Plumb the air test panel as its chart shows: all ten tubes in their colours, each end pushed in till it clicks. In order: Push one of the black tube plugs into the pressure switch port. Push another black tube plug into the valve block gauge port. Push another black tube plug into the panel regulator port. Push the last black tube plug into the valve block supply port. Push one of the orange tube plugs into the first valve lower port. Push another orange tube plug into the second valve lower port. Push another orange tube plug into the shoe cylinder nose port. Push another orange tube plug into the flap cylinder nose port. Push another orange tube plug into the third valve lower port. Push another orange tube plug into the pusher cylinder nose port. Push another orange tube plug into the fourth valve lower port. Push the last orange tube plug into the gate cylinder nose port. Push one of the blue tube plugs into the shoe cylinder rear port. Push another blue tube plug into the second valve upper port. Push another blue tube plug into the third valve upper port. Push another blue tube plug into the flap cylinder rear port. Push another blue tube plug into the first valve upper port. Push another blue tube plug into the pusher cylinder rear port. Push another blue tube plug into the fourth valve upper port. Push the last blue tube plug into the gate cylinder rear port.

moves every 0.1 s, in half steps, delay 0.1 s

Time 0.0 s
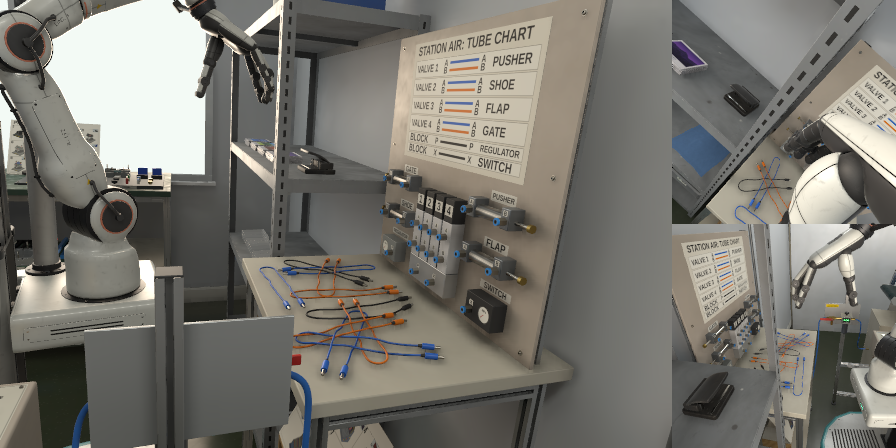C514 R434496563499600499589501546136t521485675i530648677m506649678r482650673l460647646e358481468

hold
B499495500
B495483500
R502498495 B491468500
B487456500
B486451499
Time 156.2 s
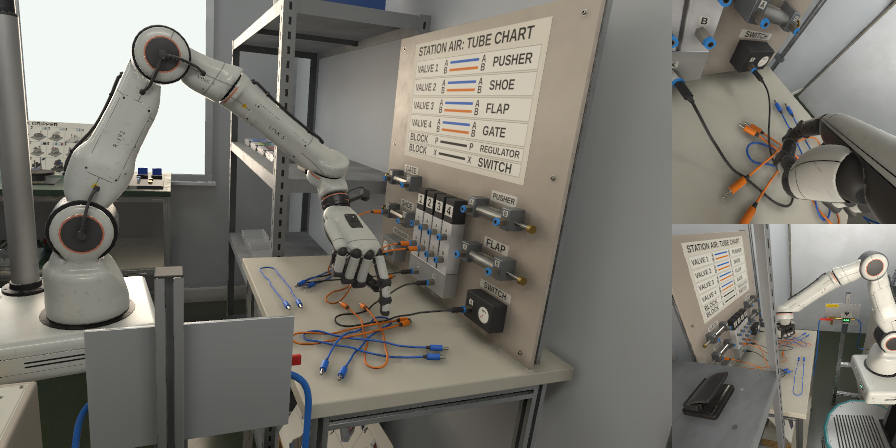C514 R517600492491600496558502419000t546611634i541656673m508557591r486553584l469553577e417481483

R509516501
R503504501499500498500
hold
R497498499
hold
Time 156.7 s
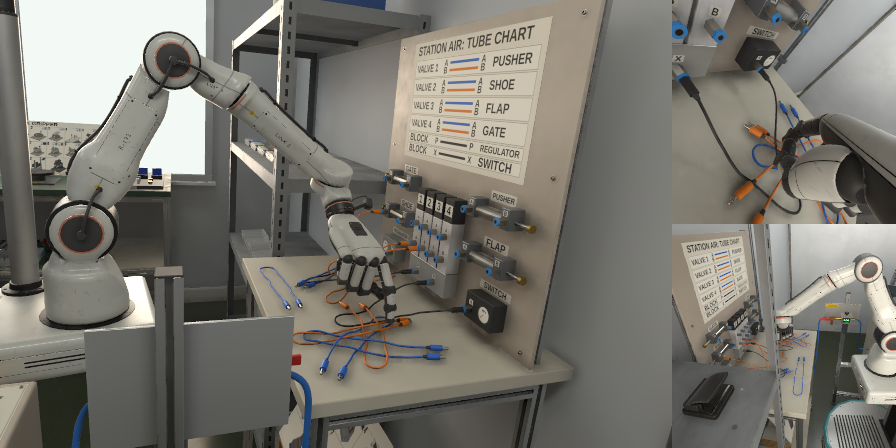C514 R519603492492599495558501419000t546611634i541656673m508557591r486553584l469553577e421483484

hold
R497498499
hold
R497498499
R497498499
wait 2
R499500498
R499504498
R498506501
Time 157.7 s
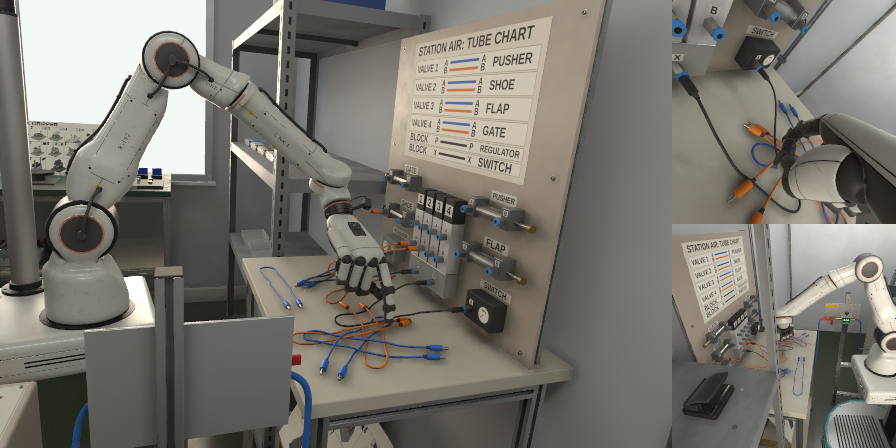C514 R519604492492600495558500419000t546611634i541656673m508557591r486553584l469553577e421483484

R498506501
R499506498
R499506498
R497508499
R498508501
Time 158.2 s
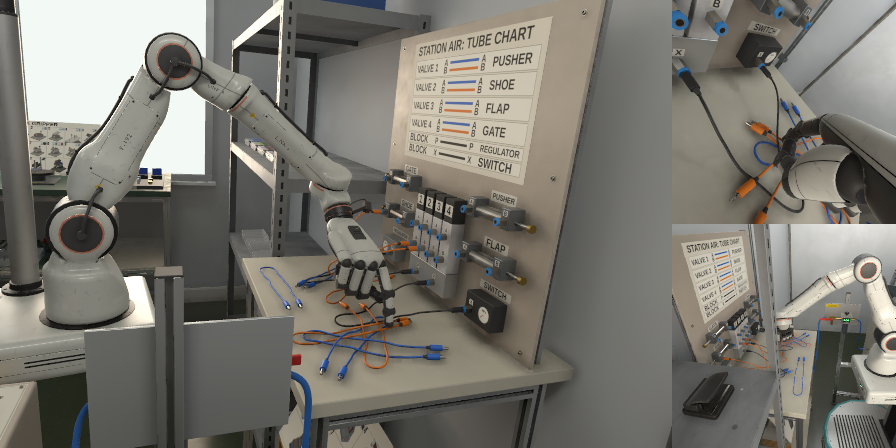C514 R519606492492600495558500419000t546611634i541656673m508557591r486553584l469553577e421484485

R498508501
R499506498
R499508498
R497510499
R497510499
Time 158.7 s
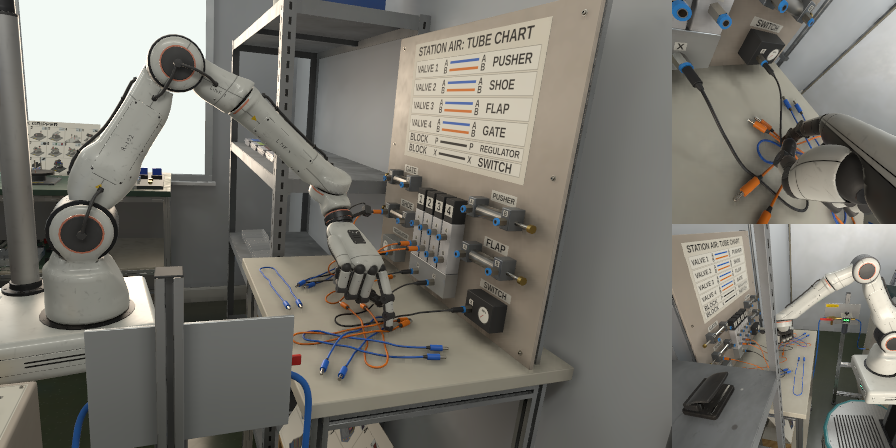C514 R519608492492600494558500419000t546611634i540656672m508557591r486553584l469553577e423484486

R499498498500500500500
Ri501499500
hold
R497500499
hold
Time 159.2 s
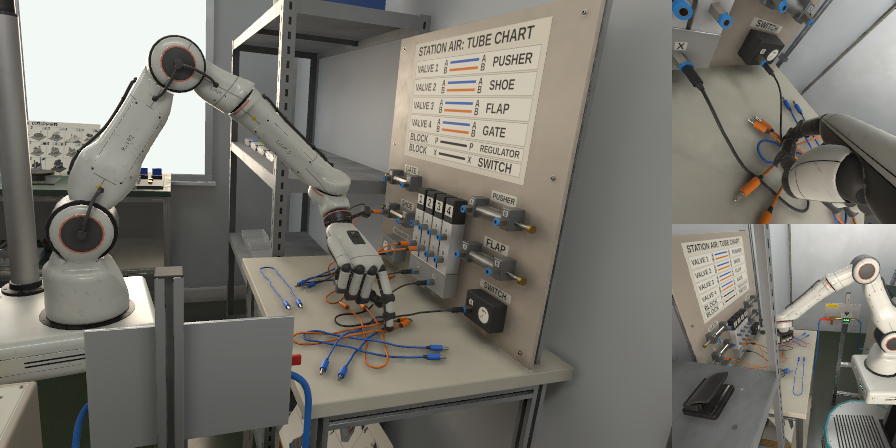C514 R519608492493600494558499419000t546611634i541656672m508557591r486553584l469553577e423484486

hold
hold
R499502496501500502500
R500502494
R504502483
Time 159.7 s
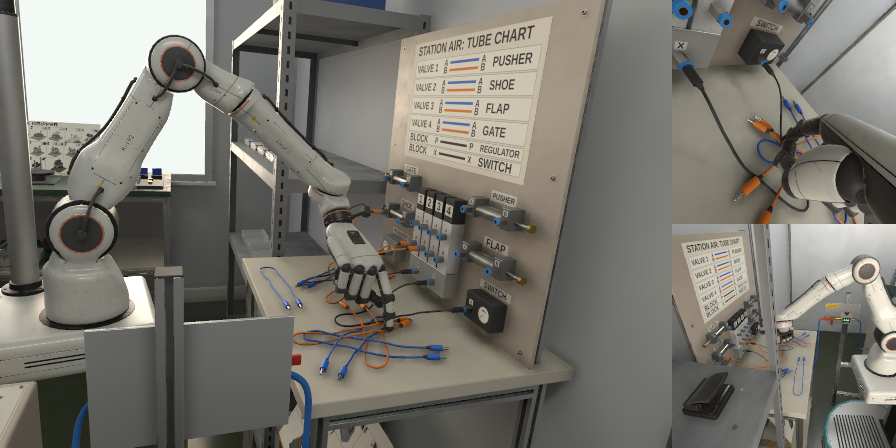C514 R519608492492600494558499419000t546611634i541656672m508557591r486553584l469553577e423484486

R509502469
R511502462
R513500461
R513502461
R513502461
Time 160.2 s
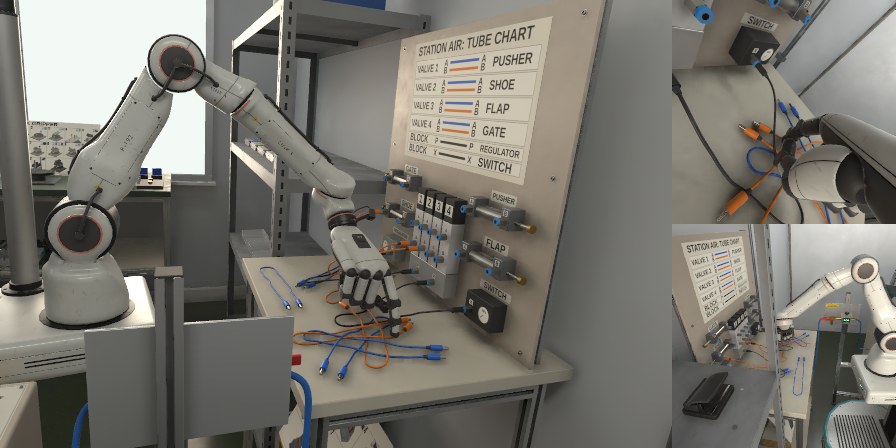C514 R522608484492600494559500419000t546611634i541655672m508557591r486553584l469553577e424484483

R507502474i499500500
hold
hold
Ri499501500
R499500496
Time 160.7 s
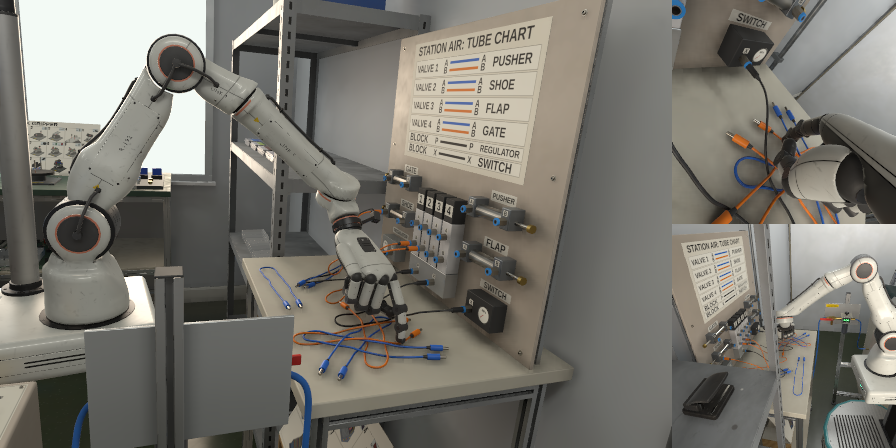C514 R524608480493600494559499419000t546611634i541655672m508557591r486553584l469553577e424484482

R496482500
R495458504
R497442508
R497442508i501500500
R495462504
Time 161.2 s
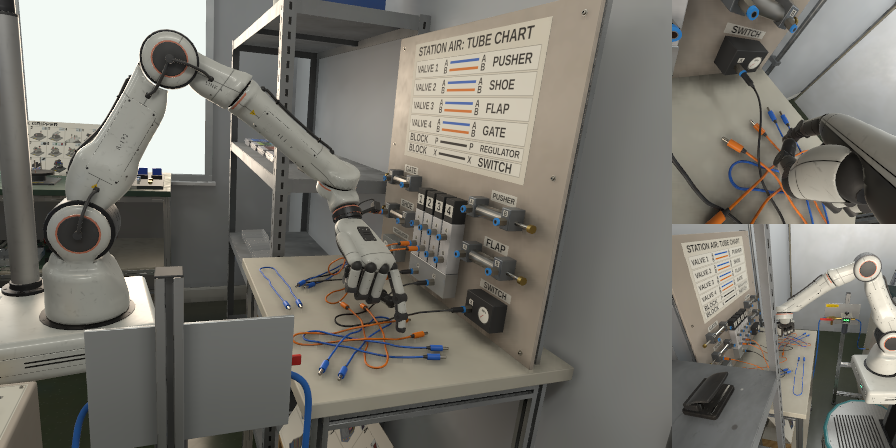C514 R524601481492600494558500419000t546611634i540656672m508557591r486553584l469553577e421483481

R496486501
hold
hold
hold
Rt500494507i498499501
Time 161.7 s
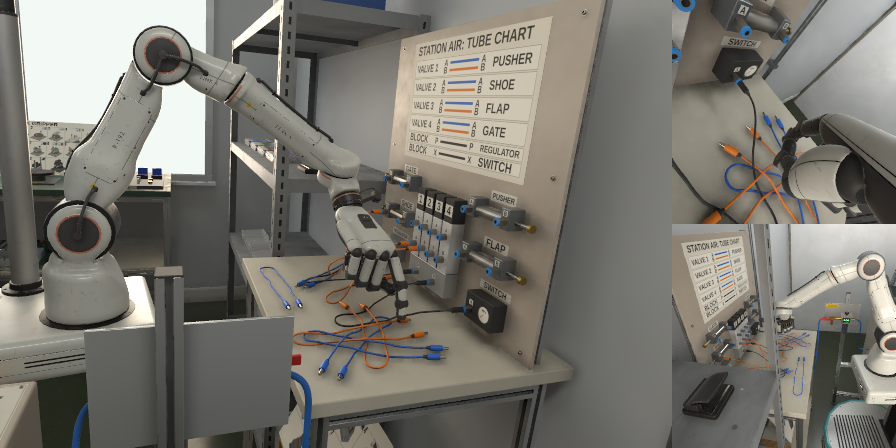C514 R523596482492599494558500419000t546611634i541656672m508557591r486553584l469553577e419482480

Rt498475524i492497502m500501504r500501501
Rt489428544i487493504m501501508r500501502l500500502
Rt480397534i489494503m501502510r500502506l501500502
Rt481408513i490495502m501502508l501502505
Rt486447497i493498501m500503507
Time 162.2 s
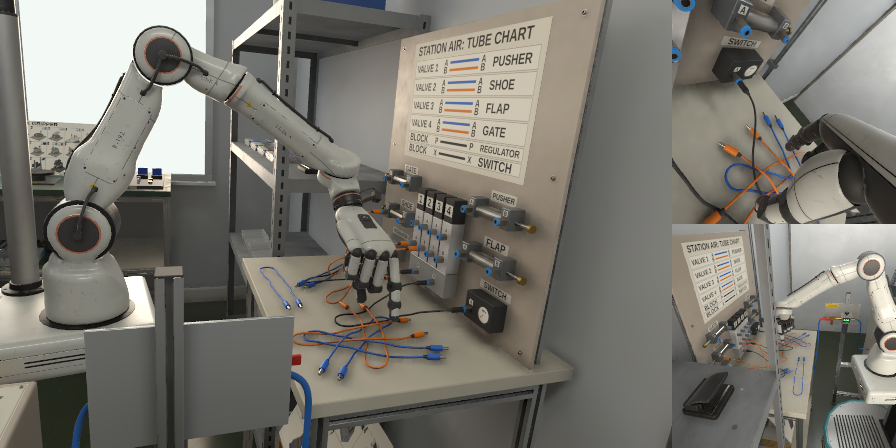C514 R523596482492599494558500419076t528507680i526649676m509559601r486555589l470554580e419482480

Rt493478495r500500502l500501504
Rt497492497r500501502
Rt499496499r500501502
Rr500501502
R500488496t500510501i500497500r499501502
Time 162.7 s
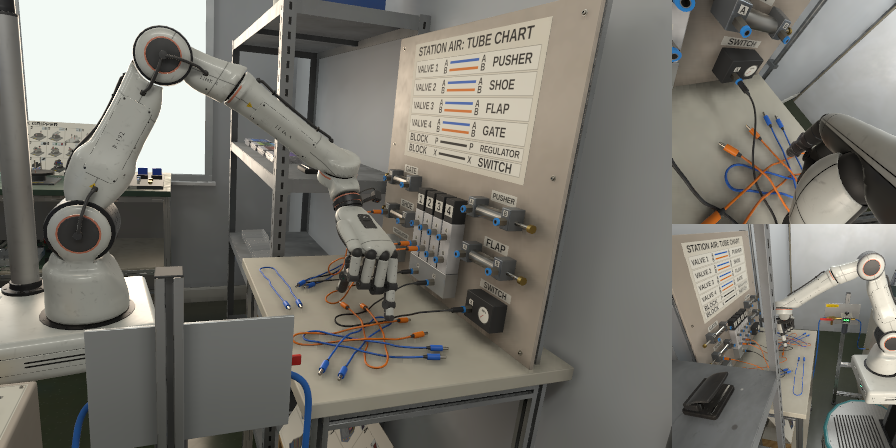C514 R523596482492599494558500419097t521484675i522643678m509561606r486556592l469555584e419482480

R508468493502498499500t500517502i500491500
R523470481507494495500t500515501i500493499
R543498462514486491500t500512500i500494498
R555520449518484487500t500511500i500493499
R557526448518484485500t500511500i500488500
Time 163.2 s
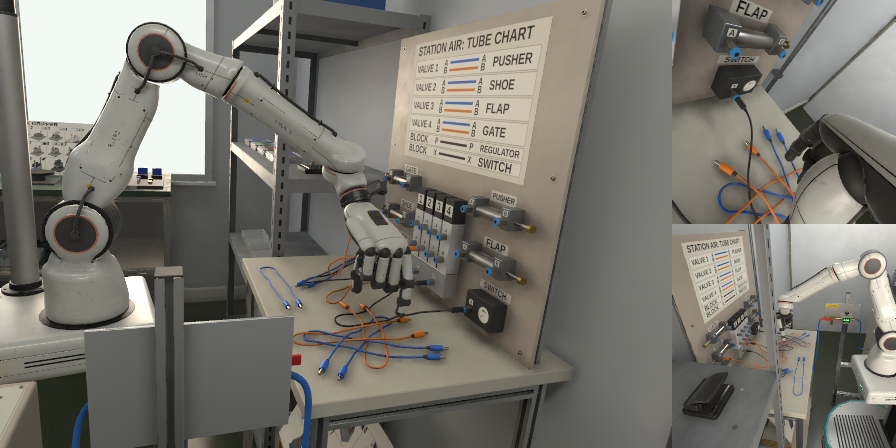C514 R533594475497600503565504424067t522507677i522629678m509561606r486557593l469555584e419481476

R551524453517484483500t500511500i500487500
R543522456516482481500t500509500i500487499
R533520468516480479500t500509496i500488491
R517522489513478478500t500508490i501488483
R513528506510480481500t501510482i502489481
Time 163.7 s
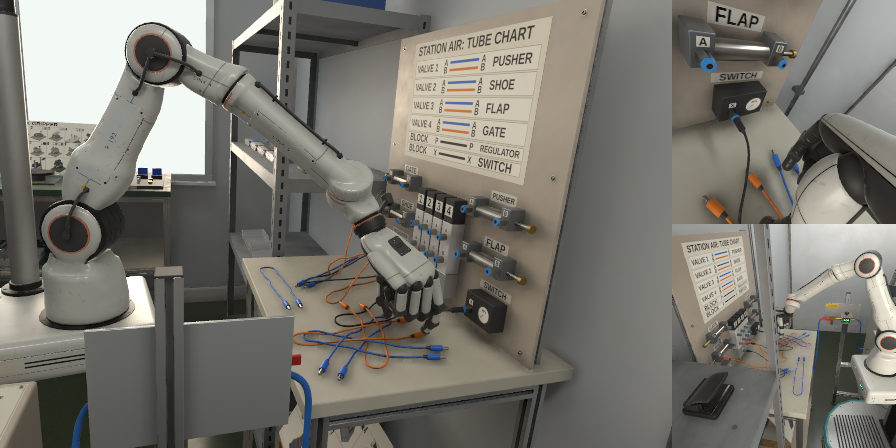C514 R544601467510598518579503439039t522524672i522606668m509561606r486557593l469555584e421482470

R518534514508486486500t501505488i502490489
R523534515505492492500t501504491i501495496
R519524510t501507494i500496499
R510514505t500505495i500497500
Ri500497500
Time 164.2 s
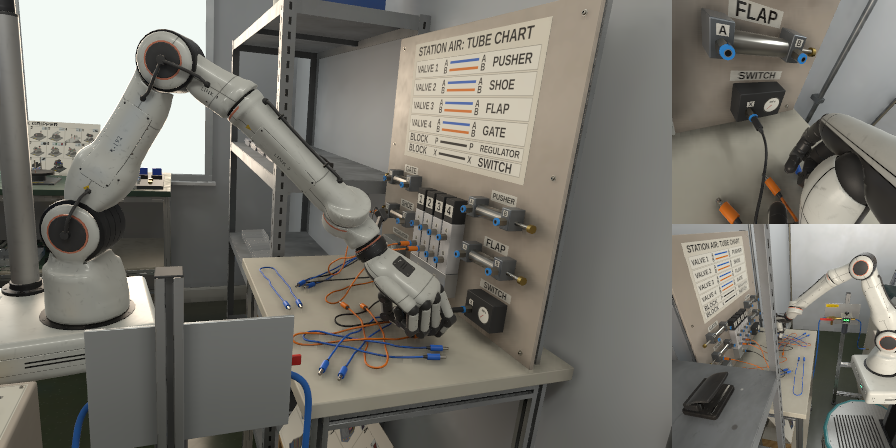C514 R550609471515596523583500445023t523535655i524596656m509561606r486557593l469555584e427485469

Rt500501499
R498496501t501503500
Rt501502500i500498499l501501500
R498500501t500502500i500498500
R501502502t501505500i501495500
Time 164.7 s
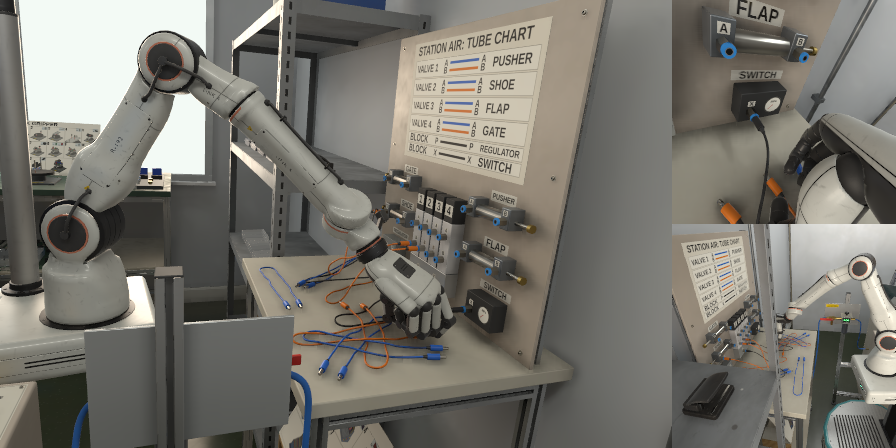C514 R550609471515596523583500445019t524537654i524594656m509561606r485557594l470556584e427485469

R503502503
R504502505
R504502505t500502500
R504502505t500502500
R501504502t500502500
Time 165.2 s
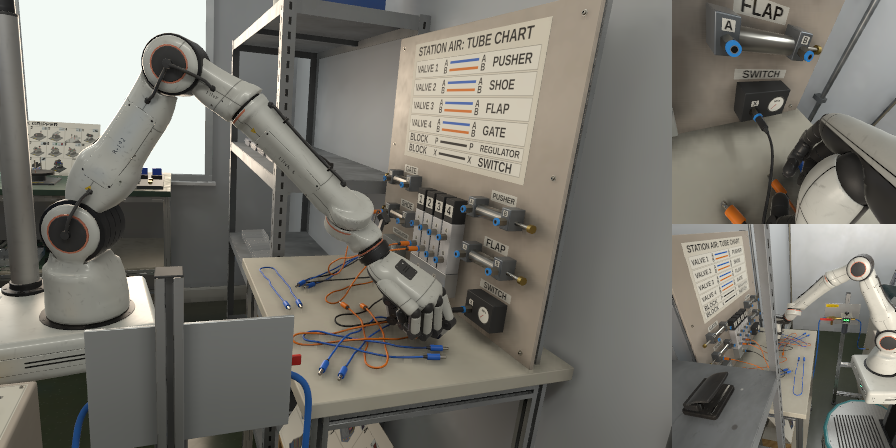C514 R551610472515596523583500445011t525543655i525590656m509561606r485557594l470556584e429486470

R498508501t500503498i501494498m500501498r500500498l500500499
R498508501t500501500i500499500m500501500r501500500l500499500
R498508501t500503499i500497499m500500499r500500499l500500499
R497508499t500499501i499502501m500500501r500500501l501500501
R499508498
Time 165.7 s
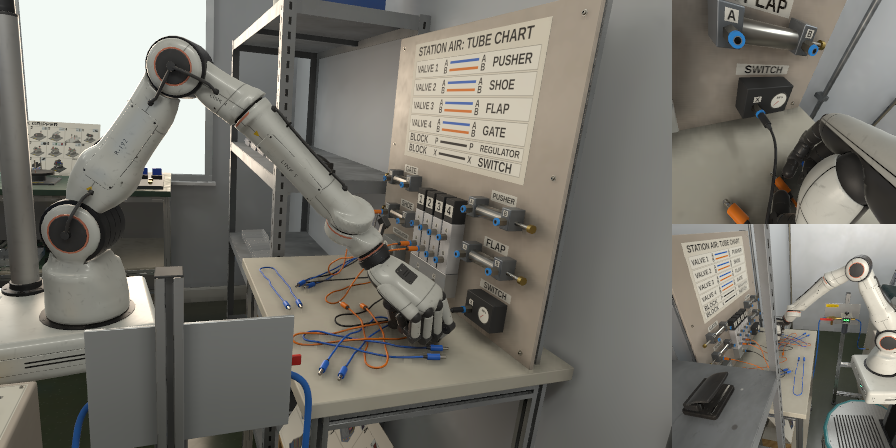C514 R551613472515596523583500445007t525546654i525587656m509562604r486557593l470556584e431487470

R500506500
R498508501
R498498501i500501500
hold
Rt499499501
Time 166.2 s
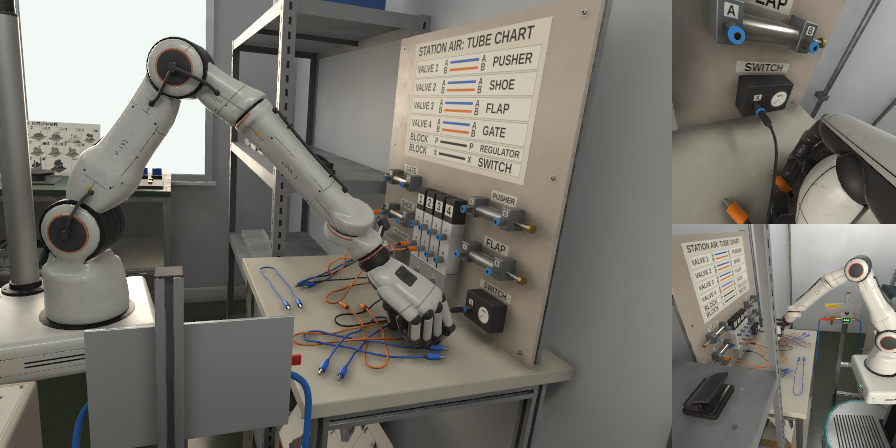C514 R551613472515596523583500444010t525544654i525589656m509562605r486557594l470555585e431487470

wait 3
Rt500503501i500497501
Rt500505500i500496500
Ri500495500
R497500499t500503500i501495500
Ri501495500
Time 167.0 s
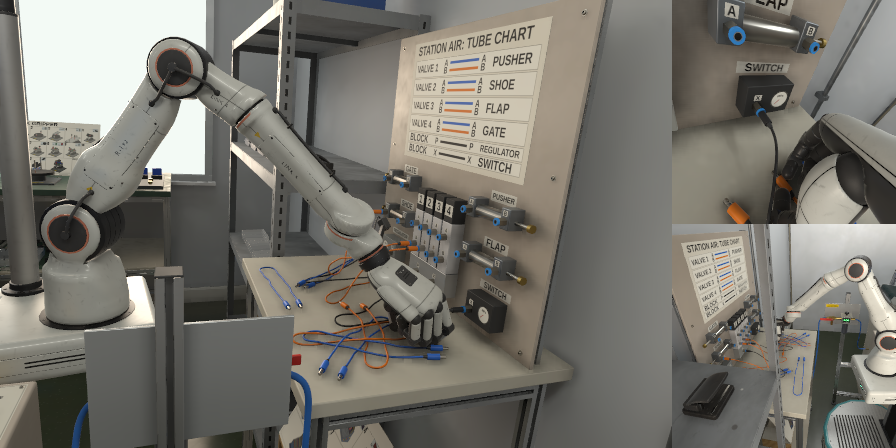C514 R551613472515596523583500444002t525549654i526584657m509562605r486557594l470555585e431487470

R497500499t500502500i501495500
Rt500499500i500499500
Rt500504498i500495497m500500498r500500498l500500498
R500502500t501510495i501490494m500500495r500500496l500500496
Rt501514494i502487493r500500496l501500496
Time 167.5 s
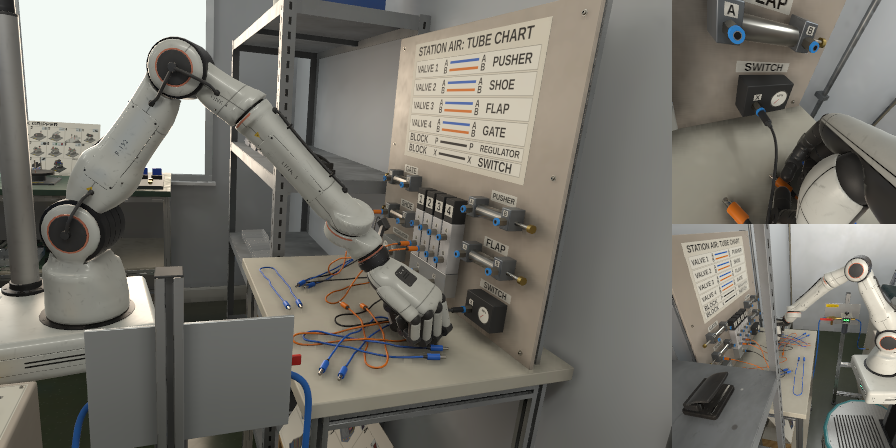C514 R551613472515596523583500444000t525552653i526579655m509562602r486557592l470556583e431487470

Ri502490494m500500495r500500496l501501496
Rt502513495i502488494m500500496r500500496l501501496
R497500499m500500496r500501496
Rm500500496r500501496l500501497
R497502499502500499500t502513495m500500496r500501496l500501497
